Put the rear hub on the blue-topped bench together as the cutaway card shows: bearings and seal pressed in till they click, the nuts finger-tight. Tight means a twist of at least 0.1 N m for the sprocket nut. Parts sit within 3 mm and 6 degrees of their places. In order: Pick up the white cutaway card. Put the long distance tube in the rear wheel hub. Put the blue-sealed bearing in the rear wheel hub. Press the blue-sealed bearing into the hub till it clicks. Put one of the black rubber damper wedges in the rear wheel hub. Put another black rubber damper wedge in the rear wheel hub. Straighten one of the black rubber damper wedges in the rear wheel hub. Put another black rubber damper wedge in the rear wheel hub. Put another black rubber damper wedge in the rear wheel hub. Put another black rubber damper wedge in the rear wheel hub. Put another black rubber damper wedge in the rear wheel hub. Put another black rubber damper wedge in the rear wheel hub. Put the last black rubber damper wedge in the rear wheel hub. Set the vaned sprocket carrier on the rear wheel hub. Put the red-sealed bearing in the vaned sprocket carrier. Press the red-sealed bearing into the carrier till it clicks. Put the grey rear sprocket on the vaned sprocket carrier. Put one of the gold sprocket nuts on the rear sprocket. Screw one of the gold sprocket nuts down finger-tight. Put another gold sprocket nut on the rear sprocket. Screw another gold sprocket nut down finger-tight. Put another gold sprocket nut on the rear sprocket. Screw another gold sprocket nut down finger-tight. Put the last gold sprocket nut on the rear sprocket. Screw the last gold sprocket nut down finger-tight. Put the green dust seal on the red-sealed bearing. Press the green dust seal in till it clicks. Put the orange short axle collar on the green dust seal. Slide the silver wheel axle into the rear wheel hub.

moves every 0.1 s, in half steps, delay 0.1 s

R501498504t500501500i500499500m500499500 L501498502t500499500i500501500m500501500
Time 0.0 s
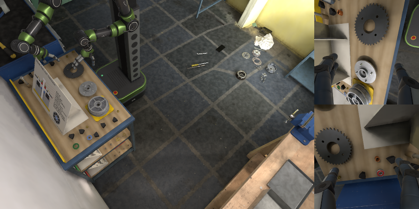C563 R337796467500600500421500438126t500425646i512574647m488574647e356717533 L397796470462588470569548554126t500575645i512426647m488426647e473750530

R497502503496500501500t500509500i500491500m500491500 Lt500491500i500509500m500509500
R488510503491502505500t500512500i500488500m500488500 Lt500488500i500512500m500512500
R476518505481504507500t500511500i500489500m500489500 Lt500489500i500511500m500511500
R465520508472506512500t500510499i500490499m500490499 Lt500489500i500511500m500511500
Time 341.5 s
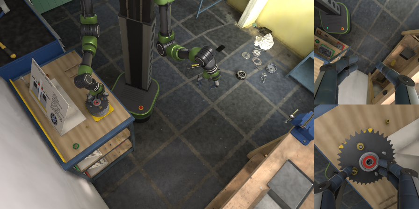C563 R428799405484599495406484471060t500458646i512535646m488536647e418734489 L590744406500600500593500464040t500529645i512472647m488472646e534738471

R529498544t500505500
R501498556t500500499
R463498546t500499500
R457500518t500498500
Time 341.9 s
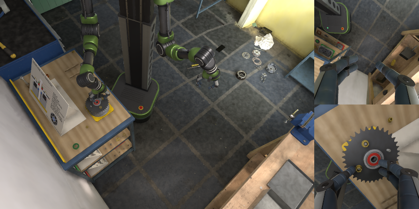C563 R430799410484599495406483471053t500465645i512535646m488536647e418736495 L589744406500600500593500464040t500529645i512472647m488472646e534738471

R478500496
R504500484t500499500
R517498485
R518498484
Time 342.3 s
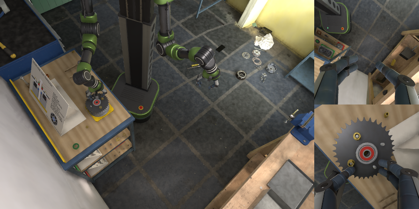C563 R426799410484599496406484471054t500464645i512535646m488536647e417736494 L589744406500600500593500464040t500529645i512472647m488472646e534738471

R514496477
R501498473
R490498474
R489500474t500504500
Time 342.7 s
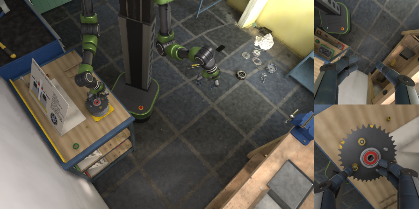C563 R429799408484599495406484470059t500459646i512535646m488536647e418735491 L590744407500600500593500464040t500529645i512472647m488472646e534738471

R499498482t500506500
R518498512t500507500
R529498544t500505499
R501498556t500501500
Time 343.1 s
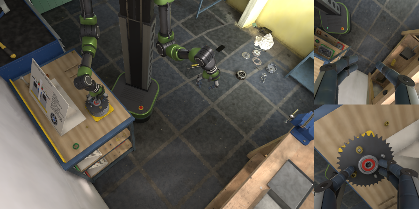C563 R429799404484599495406484471055t500463646i512535646m488536647e418734488 L589744406500600500593500464040t500529645i512472647m488472646e534738471

R465498545t500499500
R457498518
R478500496
R504500484t500499500
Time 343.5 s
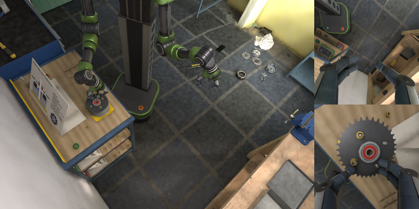C563 R426799412484599495406483471054t500464645i512535646m488536647e417736496 L590744407500600500593500464040t500529645i512472647m488472646e534738471

R517500485
R518500484
R512498478t500499500
R501496473
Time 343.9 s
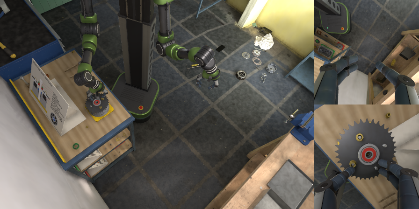C563 R428799410484599496406484470056t500463645i512535646m488536647e418736493 L589744406500600500593500464040t500529645i512472647m488472646e534738471

R489498474
R490498474t500504500
R499500482t500506500
R518500512t500508500
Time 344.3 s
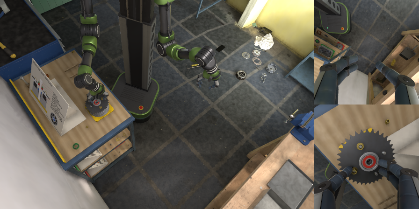C563 R428799404484599495406484471059t500459646i512535646m488536647e418733488 L590744406500600500593500464040t500529645i512472647m488472646e534738471

R535498542
R531496545t500501500
Rt500499500
Rt500498500
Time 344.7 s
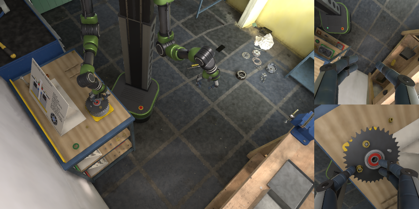C563 R433799409484599495406483471053t500465646i512535646m488536647e419736494 L589744406500600500593500464040t500529645i512472647m488472646e534738471

hold
hold
hold
hold
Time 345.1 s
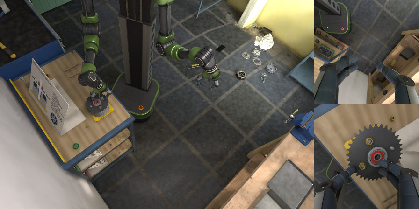C563 R433799409484599495406483471055t500464646i512535646m488536647e419736493 L589744406500600500593500464040t500529645i512472647m488472646e534738471

hold
hold
hold
R499500502
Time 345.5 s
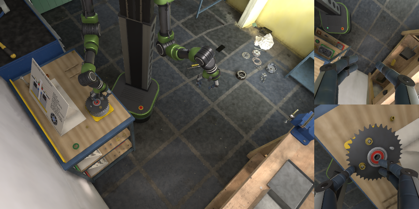C563 R433799410484599495406483471055t500464646i512535646m488536647e419736493 L589744406500600500593500464040t500529645i512472647m488472646e534738471

hold
hold
R470500511
R444498516
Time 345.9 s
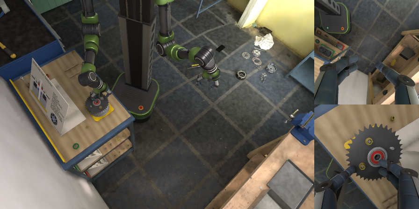C563 R433799410484599495406483471055t500464646i512535646m488536647e419736493 L589744406500600500593500464040t500529645i512472647m488472646e534738471

R450500508
R478500496
R506500486
R517498487
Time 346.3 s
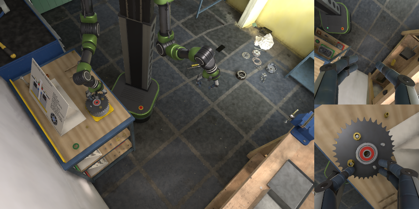C563 R426799410484599496406484471056t500463646i512535646m488536647e417736494 L589744406500600500593500464040t500529645i512472647m488472646e534738471

R517498481
R513498473
R500498471
R490498474t500504499
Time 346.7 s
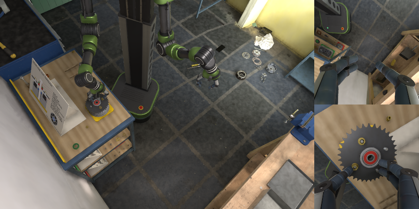C563 R429799407484599495406484470059t500459646i512535646m488536647e418734490 L590744406500600500593500464040t500529645i512472647m488472646e534738471

R489498476t500506499
R500498484
R518498514t500506500
R531498543t500501500
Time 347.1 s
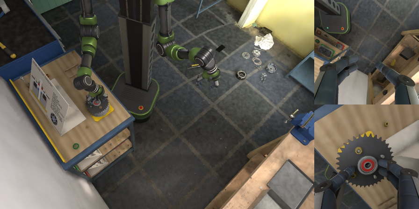C563 R429799403484599495406484471054t500465645i512535646m488536647e418733488 L589744406500600500593500464040t500529645i512472647m488472646e534738471

R503500555t500499500
R465498545
R457498518
R478500496
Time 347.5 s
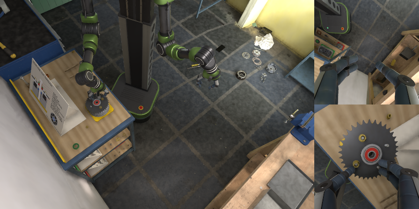C563 R427799411484599495406483471055t500464645i512535646m488536647e417736495 L590744407500600500593500464040t500529645i512472647m488472646e534738471

R504500486
R517500487
R518498482t500500501
R513498473t500499501
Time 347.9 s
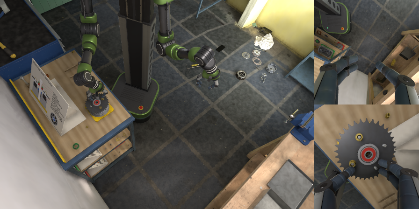C563 R428799410484599496406484470056t500463645i512535646m488536647e418735493 L589744406500600500593500464040t500529645i512472647m488472646e534738471

R500498471
R489498474t500503500
R489498476t500504500
R500498484t500506499
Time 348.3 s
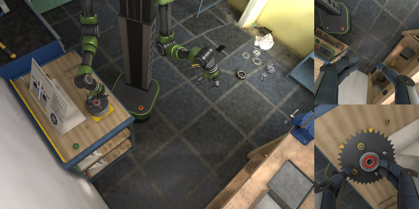C563 R428799405484599495406484471059t500459646i512535646m488536647e418734489 L590744406500600500593500464040t500529645i512472647m488472646e534738471

R520498511t500506499
R531498543
R501500554t500499500
R465500545
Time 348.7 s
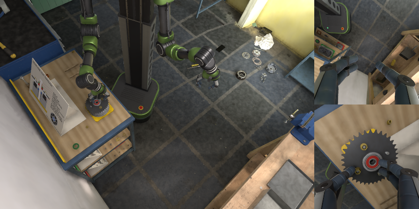C563 R431799409484599495406483471054t500465645i512535646m488536647e419735493 L589744406500600500593500464040t500529645i512472647m488472646e534738471

R457498516
R478500496
R504500486
R517500487
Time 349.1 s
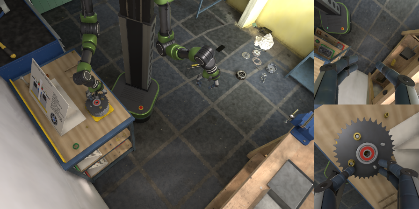C563 R426799410484599496406484471056t500463645i512535646m488536647e417736494 L589744406500600500593500464040t500529645i512472647m488472646e534738471

R518498482
R512496476
R499498475
R489498476t500504500
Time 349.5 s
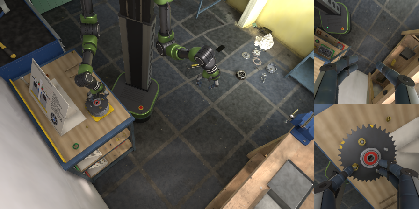C563 R429799408484599495406484470059t500460645i512535646m488536647e418735491 L590744406500600500593500464040t500529645i512472647m488472646e534738471

R489500476
R500500484t500506500
R520498513t500505500
R531498543t500502500
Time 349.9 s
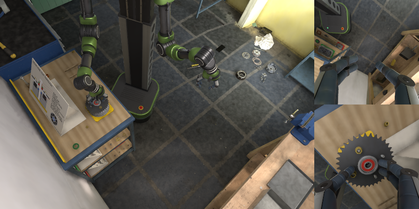C563 R428799403484599495406484471054t500464646i512535646m488536647e418733487 L589744406500600500593500464040t500529645i512472647m488472646e534738471

R501498556t500499500
R464498543
R457498516
R478500496t500499500
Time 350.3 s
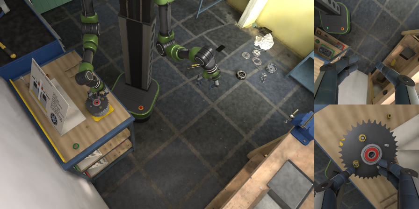C563 R428799411484599495406483471055t500464646i512535646m488536647e418736495 L590744407500600500593500464040t500529645i512472647m488472646e534738471

R504500486
R517500487
R518498482
R512498476
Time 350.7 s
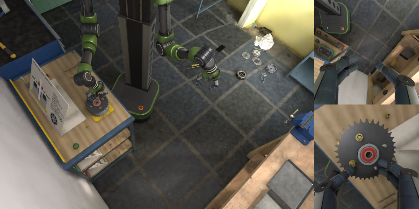C563 R428799410484599496406484470056t500463646i512535646m488536647e418736493 L589744406500600500593500464040t500529645i512472647m488472646e534738471

R499498473
R489498474
R489498476t500505500
R499498482
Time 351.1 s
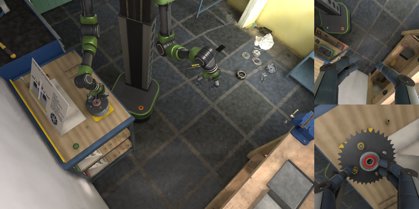C563 R428799404484599495406484471059t500459646i512535646m488536647e418734488 L590744406500600500593500464040t500529645i512472647m488472646e534738471

R520500511t500507499
R530498541
R503498555t500500499
R465498545t500498500
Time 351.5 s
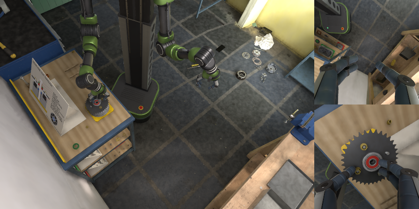C563 R431799409484599495406483471053t500466645i512535646m488536647e419735493 L589744406500600500593500464040t500529645i512472647m488472646e534738471

R457500518
R478500496
R504500486
R517500487
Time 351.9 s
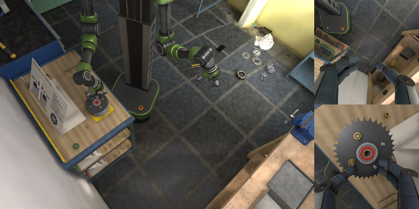C563 R426799410484599495406484471055t500463645i512535646m488536647e417736495 L589744406500600500593500464040t500529645i512472647m488472646e534738471

R518498482
R514498475
R500498471t500501501
R489500474
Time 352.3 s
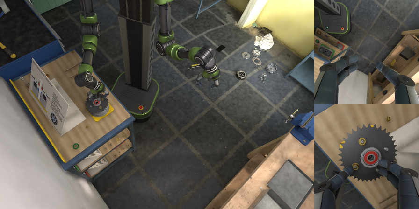C563 R429799407484599495406484470058t500460645i512535646m488536647e418734490 L590744406500600500593500464040t500529645i512472647m488472646e534738471

R487500477t500504500
R498498486t500505500
R520498513
R537498542t500501500
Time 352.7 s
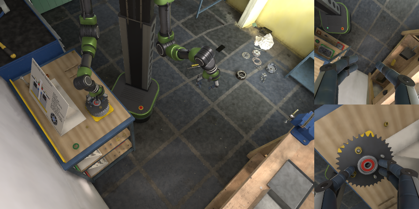C563 R429799404484599495406484471054t500464646i512535646m488536647e418733488 L589744406500600500593500464040t500529645i512472647m488472646e534738471

R533498545t500499500
hold
hold
hold
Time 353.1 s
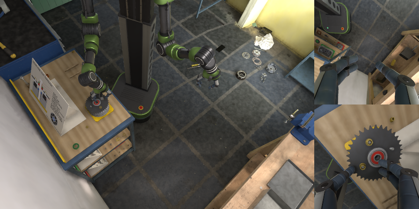C563 R433799409484599495406483471055t500464646i512535646m488536647e419735493 L590744407500600500593500464040t500529645i512472647m488472646e534738471

hold
hold
hold
hold
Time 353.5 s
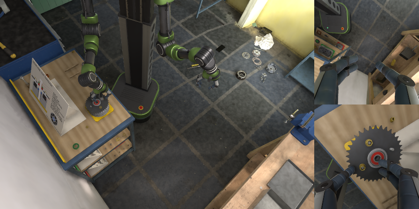C563 R433799409484599495406483471055t500464646i512535646m488536647e419735493 L589744406500600500593500464040t500529645i512472647m488472646e534738471

hold
hold
hold
Rt500511500i500491500m500510500
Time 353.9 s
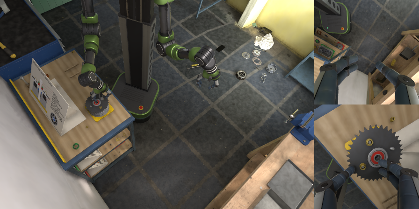C563 R433799409484599495406483471055t500464646i512535646m488536647e419735493 L590744406500600500593500464040t500529645i512472647m488472646e534738471

Rt500516500i500488501m500519500
Ri500488501m500519500
Ri500490500m500519498
Rm500519496
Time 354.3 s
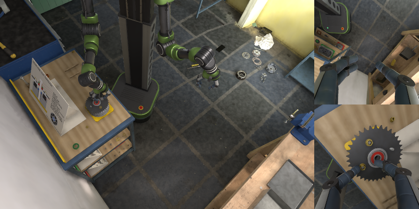C563 R433799409484599495406483471044t500478646i512523647m488555647e419735493 L589744406500600500593500464040t500529645i512472647m488472646e534738471

Rt500503499m500519495
Rt500504499m500519494
Rt500504499m500515495
Rt500504499m500511496
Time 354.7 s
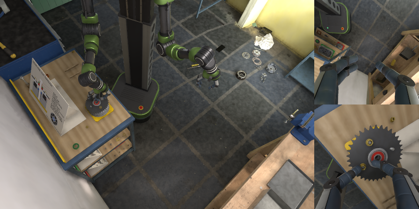C563 R433799409484599495406483471052t500480645i512520647m488577641e419735493 L590744406500600500593500464040t500529645i512472647m488472646e534738471

Rm500508497
Rt500502499m500507498
Rt500499500m500506498
Rt500497501m500506498
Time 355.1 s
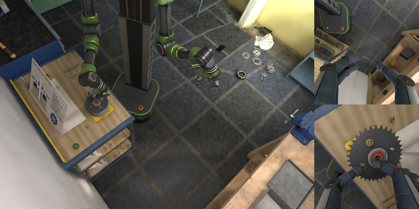C563 R433799409484599495406483471055t500481645i512520647m488587638e419735493 L590744406500600500593500464040t500529645i512472647m488472646e534738471

Rt500496501m500506497
R499496502499508498500t500495501m500506497
R499492504501516498500t500496501m500506497
R501490504501532496500t500498501m500505497
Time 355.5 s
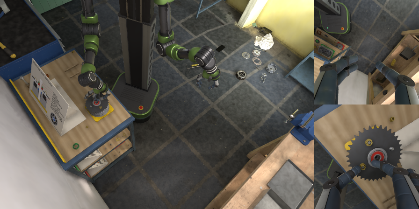C563 R433799409484599496405484473062t500477646i512520647m488593635e419735493 L589744406500600500593500464040t500529645i512472647m488472646e534738471

R504490505500548494500t500502500m500505497
R504492505500562492500m500505497
R504494507499570490500t500503499m500505497
R505496509499572490500m500504497
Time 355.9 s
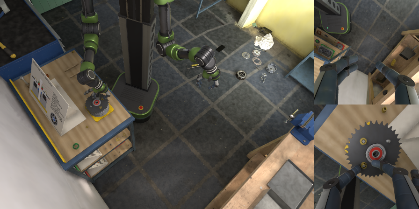C563 R434797410488599501401488508065t500478646i512520647m488602630e418737497 L589744406500600500593500464040t500529645i512472647m488472646e534738471

R505496509497572490500
R505498509495568491500
R506496507493560491500m500502498
R504500507496546493500
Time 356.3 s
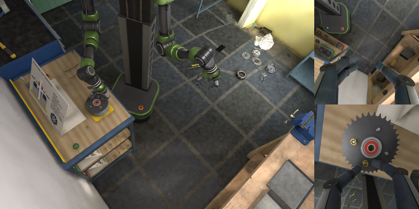C563 R435797411495600503413494549065t500479645i512520647m488601630e418739504 L589744406500600500593500464040t500529645i512472647m488472646e534738471

R502504506497532497500
R499506504
R499508502
R499510502
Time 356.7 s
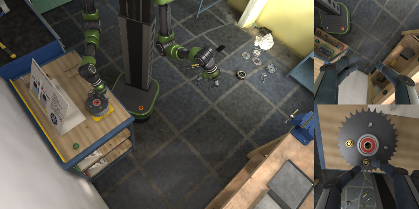C563 R436798411497600502420496561065t500479645i512520647m488602629e418739507 L589744406500600500593500464040t500529645i512472647m488472646e534738471

R499514502
R499514502
R499512502
hold
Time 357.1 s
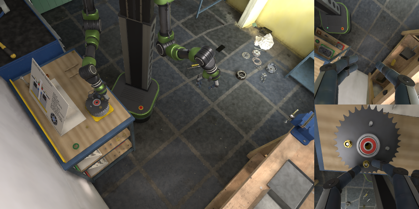C563 R436800411497600502420496560065t500479645i512520647m488602629e418739507 L589744406500600500593500464040t500529645i512472647m488472646e534738471

hold
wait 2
Rt500504500i500497500
Rt500517497i500483494
Rt500521493i500483493
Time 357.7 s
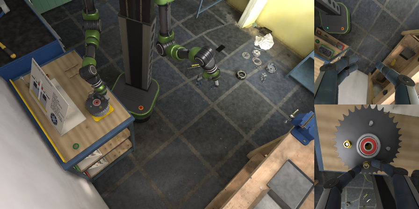C563 R436801411497600502420496560058t500484645i512515646m488603629e418739507 L589744406500600500593500464040t500529645i512472647m488472646e534738471

Rt500521492i500483493
Rt500522488i500484492
Rt500522486
R497502505500502500500t500522485
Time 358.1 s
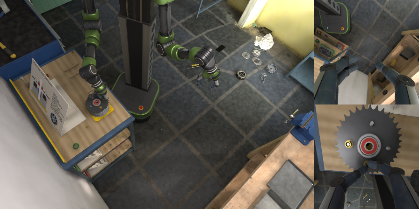C563 R436800411497600502420496560045t500495642i512511644m488603629e418739506 L590744406500600500593500464040t500529645i512472647m488472646e534738471

Ri500483491
Ri500481491
Rt500520487
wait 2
R495504505500514500500
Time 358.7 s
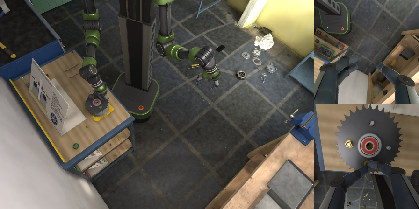C563 R436800411497600502421497561045t500496641i512512644m488603629e418739507 L590744406500600500593500464040t500529645i512472647m488472646e534738471

R497504505500526500500
R497504503500536500500
R497506503500540500500
R497506503500542500500
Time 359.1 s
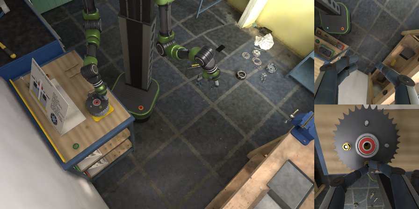C563 R436800410497600502431497572045t500496641i512512644m488603629e418739508 L590744406500600500593500464040t500529645i512472647m488472646e534738471

R497504505500538500500
R497504505499526498500
hold
R496504507500506500500
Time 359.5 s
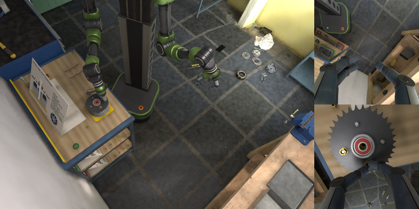C563 R436800410498600502447497585045t500496641i512512644m488603629e418740510 L589744406500600500593500464040t500529645i512472647m488472646e534738471

hold
hold
R497506505502514499500
R497504505502526499500
